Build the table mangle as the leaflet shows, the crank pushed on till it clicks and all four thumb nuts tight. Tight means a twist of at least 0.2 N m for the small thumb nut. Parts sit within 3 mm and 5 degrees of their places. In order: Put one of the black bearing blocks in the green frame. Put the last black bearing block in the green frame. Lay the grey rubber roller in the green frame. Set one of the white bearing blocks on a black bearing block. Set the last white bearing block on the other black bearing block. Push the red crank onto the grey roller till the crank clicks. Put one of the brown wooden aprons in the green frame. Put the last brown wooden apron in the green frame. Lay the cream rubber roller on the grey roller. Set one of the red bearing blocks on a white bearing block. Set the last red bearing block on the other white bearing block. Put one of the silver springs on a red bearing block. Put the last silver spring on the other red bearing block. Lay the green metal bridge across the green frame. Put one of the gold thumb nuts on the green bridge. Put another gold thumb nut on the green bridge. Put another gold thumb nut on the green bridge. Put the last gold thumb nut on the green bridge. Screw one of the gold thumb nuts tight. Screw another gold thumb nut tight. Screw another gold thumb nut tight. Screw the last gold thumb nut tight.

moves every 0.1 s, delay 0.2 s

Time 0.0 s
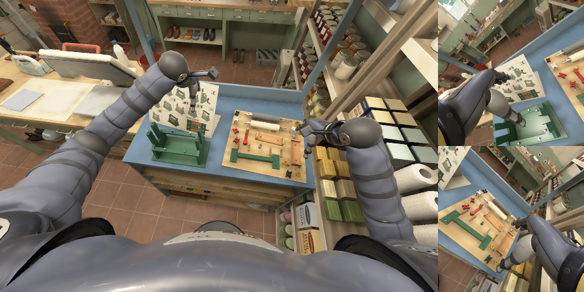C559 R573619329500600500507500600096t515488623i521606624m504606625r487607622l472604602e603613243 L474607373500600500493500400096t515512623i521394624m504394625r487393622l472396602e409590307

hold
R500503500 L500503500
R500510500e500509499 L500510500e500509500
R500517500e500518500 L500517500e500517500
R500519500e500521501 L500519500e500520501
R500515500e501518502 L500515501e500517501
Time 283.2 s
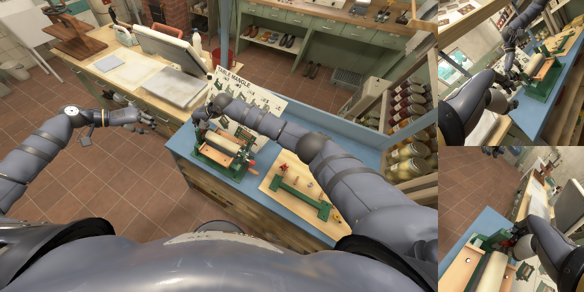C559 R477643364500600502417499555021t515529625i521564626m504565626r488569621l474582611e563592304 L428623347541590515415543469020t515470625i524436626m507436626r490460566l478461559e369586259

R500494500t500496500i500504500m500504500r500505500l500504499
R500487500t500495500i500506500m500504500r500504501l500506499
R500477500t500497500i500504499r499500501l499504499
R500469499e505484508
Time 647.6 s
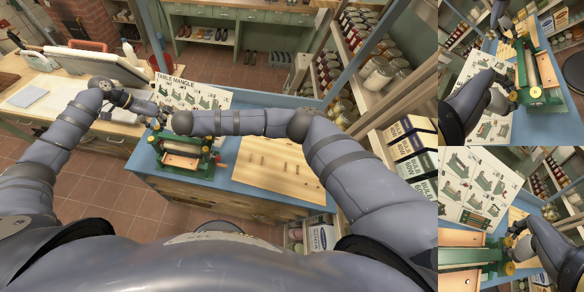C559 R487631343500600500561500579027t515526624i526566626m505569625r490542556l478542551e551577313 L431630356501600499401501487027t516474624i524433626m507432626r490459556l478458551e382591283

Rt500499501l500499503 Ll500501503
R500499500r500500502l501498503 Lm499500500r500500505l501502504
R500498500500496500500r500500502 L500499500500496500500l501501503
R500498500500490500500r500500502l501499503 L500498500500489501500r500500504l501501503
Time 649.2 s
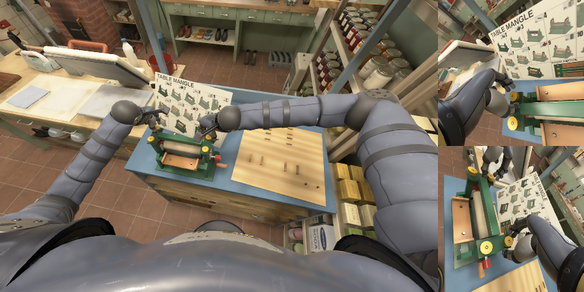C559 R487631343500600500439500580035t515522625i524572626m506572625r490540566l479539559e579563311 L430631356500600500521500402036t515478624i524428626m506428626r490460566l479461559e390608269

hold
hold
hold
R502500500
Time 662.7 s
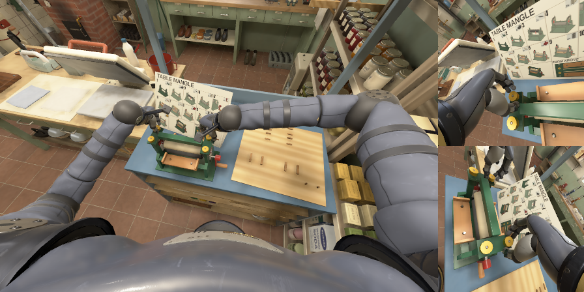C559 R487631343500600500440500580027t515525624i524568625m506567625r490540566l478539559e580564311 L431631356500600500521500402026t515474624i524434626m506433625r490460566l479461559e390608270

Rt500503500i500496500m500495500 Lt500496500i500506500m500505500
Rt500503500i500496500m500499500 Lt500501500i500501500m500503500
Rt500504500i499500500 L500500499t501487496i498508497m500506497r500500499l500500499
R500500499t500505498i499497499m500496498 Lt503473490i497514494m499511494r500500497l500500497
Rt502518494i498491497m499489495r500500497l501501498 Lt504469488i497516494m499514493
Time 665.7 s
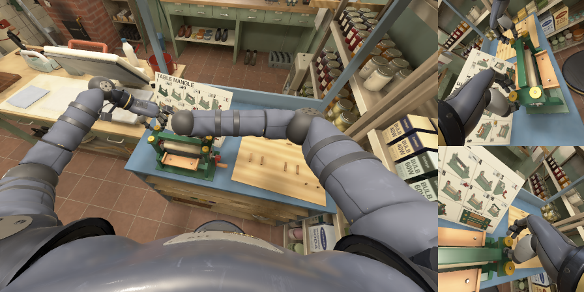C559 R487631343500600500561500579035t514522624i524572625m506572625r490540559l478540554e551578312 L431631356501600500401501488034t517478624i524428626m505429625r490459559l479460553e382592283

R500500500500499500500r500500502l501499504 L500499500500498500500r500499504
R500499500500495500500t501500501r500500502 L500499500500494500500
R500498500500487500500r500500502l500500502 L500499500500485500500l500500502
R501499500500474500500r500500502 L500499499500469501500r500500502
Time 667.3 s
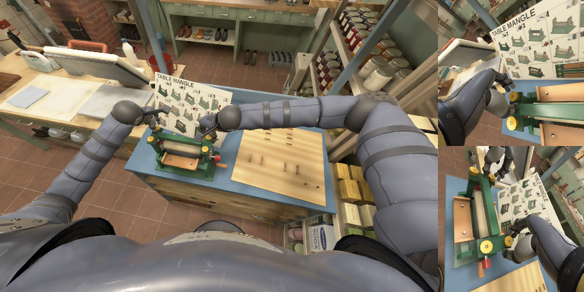C559 R487631343500600500439500580035t515521625i524572625m506572625r490540566l478539560e580565311 L431631356501600500522500402036t515479624i524428626m506428625r490460566l478461559e389607270

Rt500502500 Li500502499
Rt500506500i500495500m501495500 Lt500496500i500506499m501504500
R500500500 Li500506500
Rt500506500m500495500 Lt500496500m500504500
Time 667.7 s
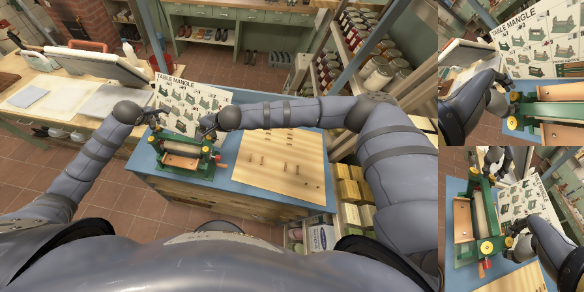C559 R487631343500600500440500580033t515523625i524571625m506571625r490540566l478539560e580565311 L431631356500600500521500402034t515478624i524430625m506429625r490460566l478461559e389607270

Rt500505500i500495500m500495500 Lt500497500i500504500m500505500
Rt500505500m500495500 Lt500497500i500505500
Rt500500499i500495500m500495500 Lt500497500i500505500m500505500
Ri500495500m500500499 Lt500496500i500500499m500505500
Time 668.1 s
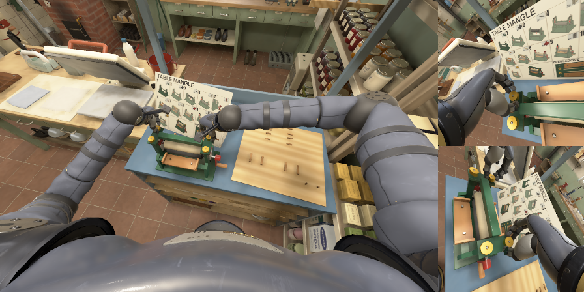C559 R487631343500600500440500580022t515529625i524566625m506565625r490540566l478539560e580565311 L431631356500600500521500402025t515474624i524435625m506434625r490460566l478461559e390607270

Rt500502499i500499500m500499499 Li500499499m500499500
Rt501517496i499495498m499493497r500500498l501500499 Lt500499500i500503500m500501500
Rt502528491i498490496m499487495r500500497l501500497 Lt501486496i499510498m499507497r500500498l501500499
Rt502524492i498491497m499489496 Lt503473490i498517495m499515494r500500497l501500497
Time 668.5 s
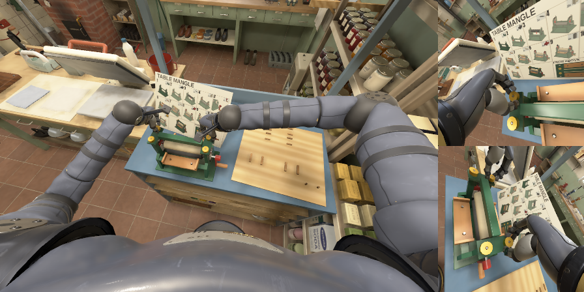C559 R487631343500600500440500580019t515529624i524563625m506564625r490540566l479539559e580565311 L431631356500600500521500402021t515472624i524436625m506435626r490460566l478461559e389607270

Rt502525491i498489496m500487495r500500497l501500497 Lt503471489i497517494m499516493
R500499501500511500500r500500497l500500498e494501502 L501500500500514500500t503475490i497514495m500513494r500500497
R500500501500529500500l500500498 L501501500499537500500t502478492i497512496m500511495r500500497l501500498
R500500500500539500500r500500497l500500498 L500501499499550500500t501476491i497513496m500511495l501499498
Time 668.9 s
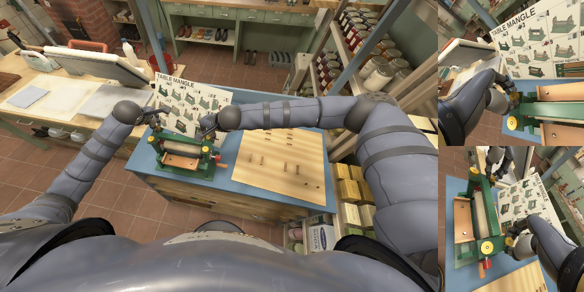C559 R487631343500600499445500584017t516531624i524562625m507563625r490540562l479539556e579565312 L431631356500600500513500401016t516469624i524439625m505438625r490460563l479461557e387606269

R500500500500541500500t502527489i498489496m499486494l500501498e470514504 L501501499500552499500t499473489i497516494m500513494r500500497l500499498
R500500500500540500500t503532486i498486495m499483492r500501497l500501498 L501500499500552499500t496469486i497520492m500514493r500500497l500500498
R501500500500539499500t504535484i497485494m498482491l500501498 L501500499500551499500t494470486l500500498
R501499500500540499500r500501498l500501498 L501500499500550499500t491471486i498521491r500499497l500499498
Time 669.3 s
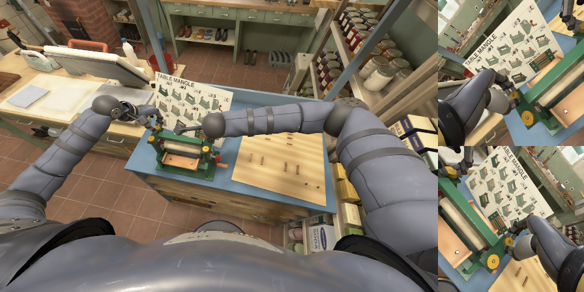C559 R487631343499600499502501600016t515531624i524561625m507563625r490540559l479540553e568571313 L431631356499600499440499420014t524468623i522437626m505440624r491460560l479460554e377594270

R501499500500541499500t504533485i497486495m499483492e463513498 L501500498500553499500t488471487l500499498
R501499499500535499500t503530487i498487495m501485493r499501499l500501499 L502500497499547499500t484472487i498522491m500510495
R502499499501519499500t502525491i499490497m501488495r499501499l500501499 L502499497499526500500t480474488i497523491r499499499l500499499
Rt502529488i498489496m499486494 L502499496499509500500t488473488i497523492m501512494
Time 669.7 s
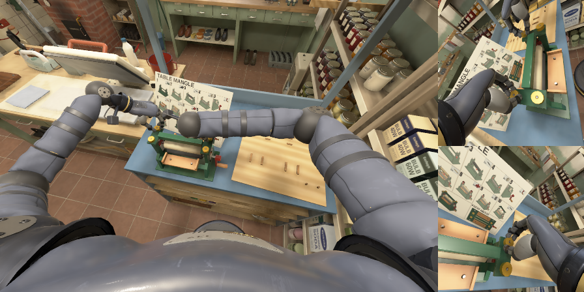C559 R487631343500600499553501585016t515531624i523561625m506563625r490541557l478541552e556577312 L431631356500600500404500473009t532463621i523436626m505443623r491459557l479459552e380592277

Rt503527489i498490496r500501499
Rt503530487i498488495m499484493r500502499 Lm501512493r500498499
Rt502519494i499492498m500490496r500501500 Lt488481492m501511493r500499500
Rt500503499i500499500m500498499r500499500 Lt485494498i499513495m501502497r500500503l501501502
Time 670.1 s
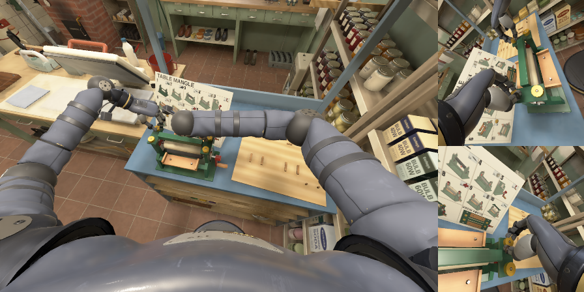C559 R487631343500600500561500579016t515531624i523561625m506563625r490542556l478542551e551578311 L431631356501600500401501487001t534456619i523436627m505445624r490458556l478458551e383591282

Rt500499500i500501500m500501500 Lt487512504i501499498m501490500r500501504l500501503
Rt500498500i500503500m500503500 Lt486522505i501493499m501484501r500502508l500501505
Rt500498500i500504500m500504500 Lt486526506i500492499m501482502r500501504l500501504
Rt500494500i500507500m500506500r500500502l500499501 Lt487527505m502488501
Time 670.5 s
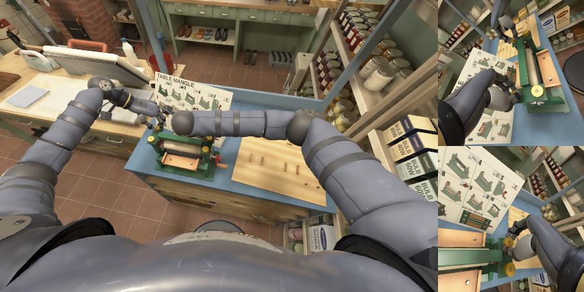C559 R487631343500600500561500579021t515528625i524563625m506565625r490541556l478542551e551578312 L431630356501600499401501487009t530460620i524435625m505437624r490459560l478459554e382591283

R499501501t500492500i499509500m500506500r500500504 Lt485516501i500497500m501497500r500500502l500500502
Rt500494500i499509500r500501505l501498505 Lt493501500l500500502
Rt500498500i500503500r500499506l501499503 Lt498495499
Rr500500504l501498506 Lt502494500r500500502
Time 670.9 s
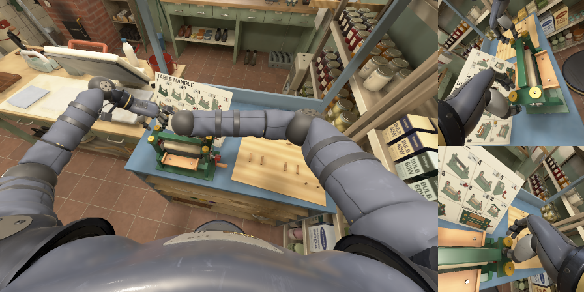C559 R487631343500600500561500579035t515521625i523573625m506571625r490541559l478541553e551578312 L431631356501600499401501487042t513485624i524428625m506427625r490460564l478460558e382591282

R501499498500498500500r500499504 L501498499500498500500l501501501
R500499499500494500500i500499500r500500502l500500502 L500498499500494500500t501498500
R500498501500484501500r500500502l500500502 L500499500500483501500
R500499501499466501500r500500501e531484505 L500500500500465501500
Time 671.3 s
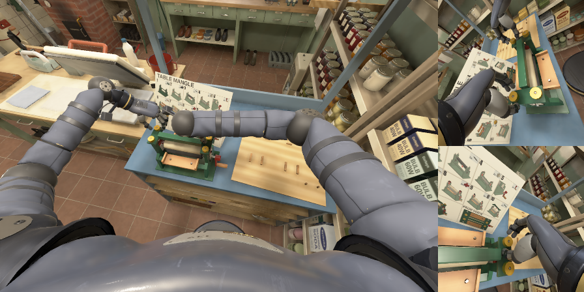C559 R487631343500600500558500582036t515521625i524572625m506572625r490541565l479539558e552578312 L431630356501600499401501483036t514479624i524428625m506428625r490460566l479461559e382591282

R501499500500453500500 L501500499500453501500e486503470
R502499498500449500500 L502499498501450500500e500519471
R501499498500448501500 L502499499501449500500e514531477
R501501499499448501500 L501501500500448500500
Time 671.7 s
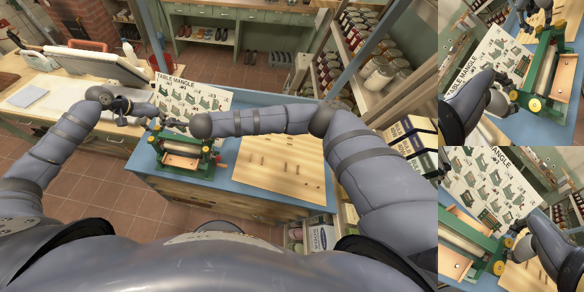C559 R487630343501600500498500600035t515522625i524572625m506572625r490541566l478539559e568570313 L431630356500600499431499428036t515478624i524428625m506428625r490460566l479461559e378595271

R501502501500454501500 L500501501500454500500
R500500502500474501500 L499501501500473501500
R499500501500492501500 L499501501500491501500
hold
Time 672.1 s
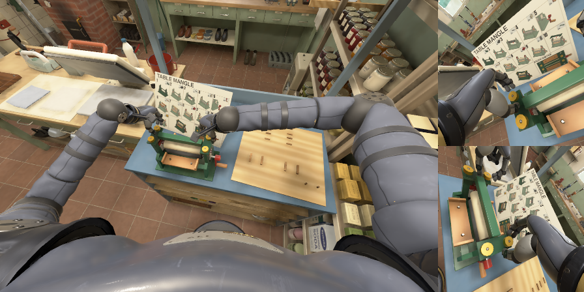C559 R487631343501600500440500580035t515522625i524572625m506572625r490541566l478539559e579564311 L431631356501600500486500401036t515478624i524428625m506428625r490460566l479461559e384604267

hold
hold
Rt500502500i500499500m500498500 Lt500499500i500501500m500501500
Rt500506500i500496500m500495500 Lt500496500i500505500m500504500
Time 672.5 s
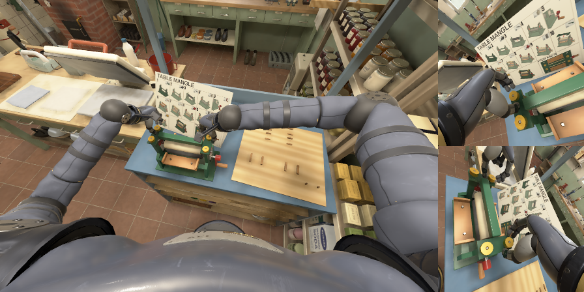C559 R487631343500600500439500580035t515522625i524572625m506572625r490541566l478539559e580565311 L431631356500600500487500401036t515478624i524428625m506428625r490460566l479461559e385605267

Lm500504500
Rt500505500i500496500m500495500 Lt500496500i500505500m500504500
Rt500505500i500496500m500495500 Lt500496500i500505500m500504500
Rt500505500i500496500m500495500 Li500505500m500504500
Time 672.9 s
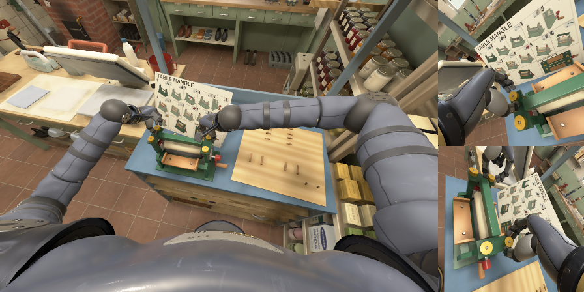C559 R487631343500600500440500580025t515527625i524568625m506567625r490541566l478539559e580565311 L431631356500600500487500401028t515475624i524432625m506432625r490460566l479461559e385605267

Rt499500500i500496500m500495500 Lt500496500i500505500m500504500
Ri500496500m500500499 Lt500496500i500501500m500505500
Rt500499499i500496500 L500500499500501500500t500501500
R501500499500513500500t500506499i499500500m500497499 L500500499500513500500t501492498i499505499m500503499r500500499
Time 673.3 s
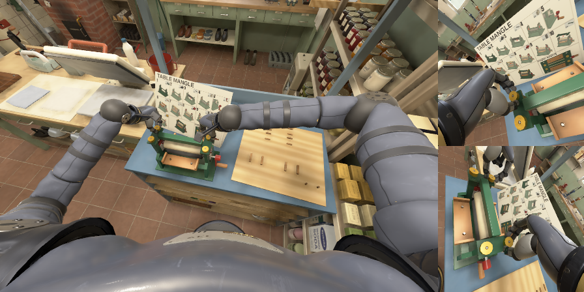C559 R487631343500600500440500580021t515528625i524564625m506564626r490541566l478539559e580565311 L431631356500600500487500401021t515472624i524436626m506436625r490460566l479461559e385605267

R501500499500530500500t502519495i499495498m499491497r500500498l500500498e483510503 L501500499500531500500t502480493i498512496m499508496r500500497l500500498e487486500
R500500499500540499500t502524493i498491497m499488496r500500497l501500497 L500500499500540500500t503472489i498515495m499512494
R499500499500543499500t503525491i498487496m499487495 L500499500500542499500t502470488i498515494m499514493r500500497l501500497
R499500500500543500500t504527489i498485495m500486494r500500497l501501497e465515503 L500499500500543499500t500468486i497517493m500515493r500500497
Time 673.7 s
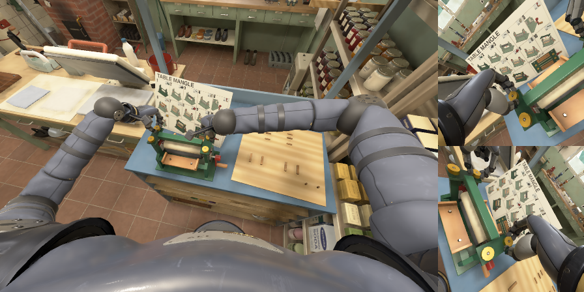C559 R487631343500600500474500596017t514531624i524564625m506562625r490541564l478539558e574569312 L431631356499600499450499413016t518469624i524438625m505437625r490460564l479461558e380599268

R499499500500543500500t506530487i498484494m500484493r500500497 L500499500500543499500t496469486i497518493r500500497l501499498
R500499500500543499500t509534485i498484494m499483492l501501498 L501499499500543499500t492470486i497520492m501512494r500500497l500500498
R500499500500542499500t511534484m498482491r500500497l500500498e461512498 L501499499500543500500t488472487r500500497l500500498
R500499499500530499500t513534484l500500498 L502498498500531500500
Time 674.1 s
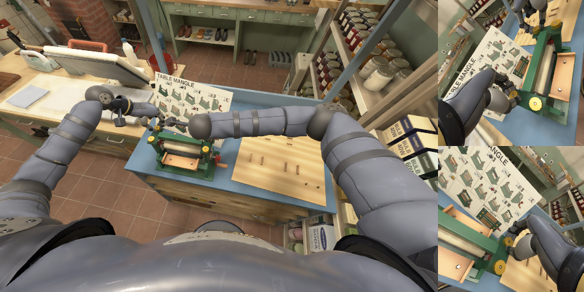C559 R487631343500600499538501593015t509532624i524561625m507563625r490541561l479540555e558576312 L431631356500600500408500460011t529464622i524437625m504441624r490460561l479460555e381595276

R501499499501513500500t515534484r500501497l500500498 L502498497500514500500t489472487i496521493m501512494r500499497l500499498
R501498499501503500500
hold
R501499500t516529488m502485493r500501499l500501499 Lt490474488i498522492m501512494l500500499
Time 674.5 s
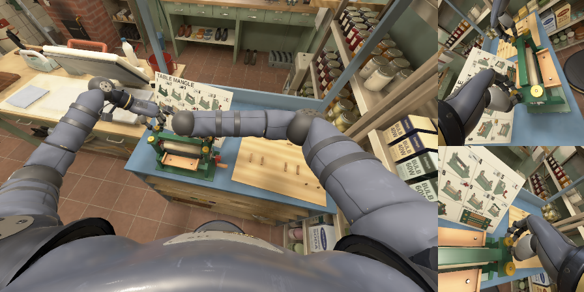C559 R487631342500600500561500579012t507534623i526561625m503560624r490541558l479540552e551578312 L431631356500600501401500487005t534460621i523437626m504444623r490459558l479460553e384594282

Rt508514496i498494498m501493497 Lt488485494i499518494m501507496r499499500
Rt500499500i500501500m500501500r500500501l500500501 L500499496499500500500t488502501i500505498m501496500r499500503l501501503
Rt499499500i500502500m499502500r500499501l500499501 Lt486520505i500493499m501485501r500501504l500501503
Rt500498500i500503500m499503500 Lt485526506i500490500m501483502r500501507l500501507
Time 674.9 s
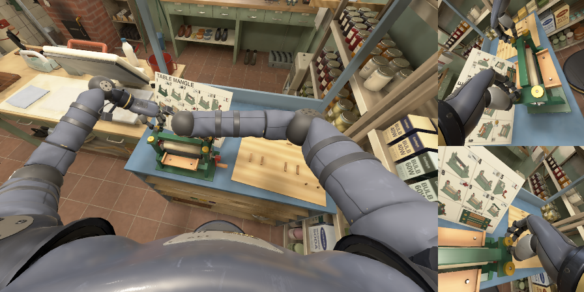C559 R487631342500600500561500579014t507532623i526561625m504561625r490542557l479541552e551578312 L431631356501600500401501487000t534454619i524438626m504445623r490459558l479460552e384594282

Rt501498500i500504500m499504500 L500499496t483530506i500489500m501482502
Rt504490500i500509500m500509500r500500502l500500502 Lt482526503i500494500m501493501r500500504
Rt506491501i498510500m502508501r500500504l501499504 Lt490510500m501499500r500500502
Rt506493501i498507501m503506501r500499503l500500503 Lt497498500i500501500
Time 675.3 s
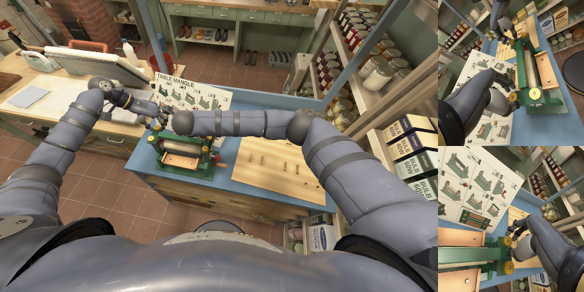C559 R487631343500600500561500579023t507529623i526567625m503566625r491541558l478540553e551578313 L431630356500600500401500488040t517482625i524427626m506426625r490460565l478461559e384594283

Rt505498501i498501501l500500502 Lt502494500r500500501
Ri499498500r499500502l500500502 Lt503494500
R501498499500496500500t502500500r499500502 L501498499500497500500
R500498500500491500500r500500502 L500499500500491500500
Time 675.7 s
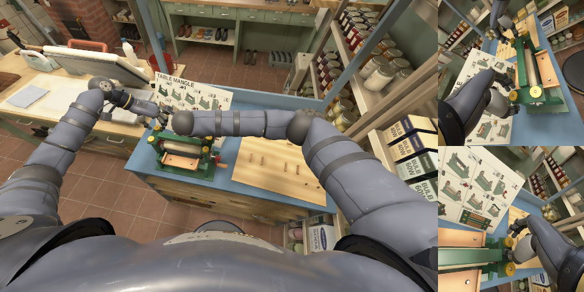C559 R487631343500600500561500579035t514522624i524573626m506572625r490540562l478539556e551578312 L431631356500600500401500487037t514480624i524428625m506428625r490460566l478461559e384594282

R500499501500477500500r500500502l500500502 L499500500500476501500
R500499501500459500500r500500502e536485504 L500500500500459501500e488505471
R501499499500450501500r500500502 L501499499500451500500
R502499498499449501500e545481499 L502498498500449500500e502517474
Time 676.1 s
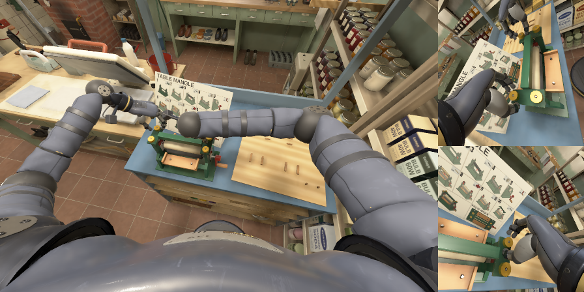C559 R487631343501600500529500596035t515522624i524572625m506572626r490540565l478539559e560574313 L431631356500600499412499453036t515478624i524428625m506428625r490460566l478461559e381595275

R501500499500449501500 L502499499501449500500e514527481
R500501500500448501500 L501502500500448501500
R500501501500461501500 L500502501500461501500
R500500501500483501500 L500500501501482500500
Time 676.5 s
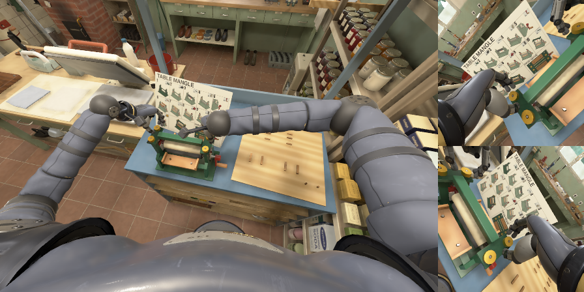C559 R487631343501600500452501588035t515522624i524572625m506572626r490540566l478539559e577566312 L431630356500600499471499404035t515478624i524428625m506428625r490460566l478461559e384604267

R500500500500496501500
hold
hold
R500500500
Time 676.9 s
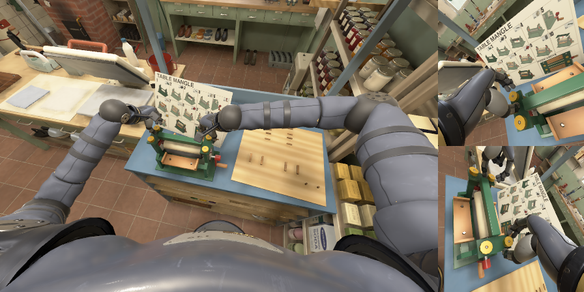C559 R487631343500600500439500580035t515522624i524572625m506572626r490540566l478539559e581565311 L431630356501600500486500401035t515478624i524428625m506428625r490460566l478461559e386606266

Rt500505500i500496500m501495500 Lt500496500i500505500m500505500
hold
Ri500496500m500494500 Lt500496500i500506500
Rt500504500i500496500m500494500 Lt500496500i500506500m500505500
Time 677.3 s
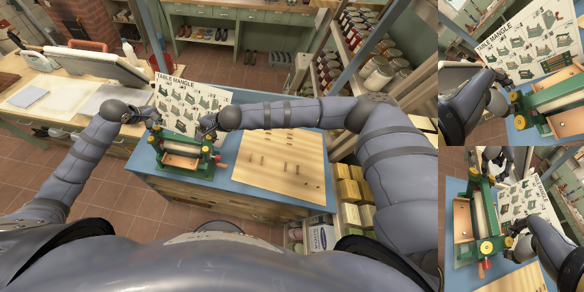C559 R487631343500600500440500580029t515525624i524569625m507568626r490540566l478539559e580565311 L431630356500600500486500401029t515476624i524432626m506431625r490460566l478461559e386606266

Rt500504500i500496500m500494500 L500500500t500496500i500506500m500505500
Ri500496500m500494500 Lt500496500i500506500m500505500
Rt500499500i500496500m500499499 Lt500496500i499500500m500499500
Ri500496500 Lt500499499i499502499m500501499
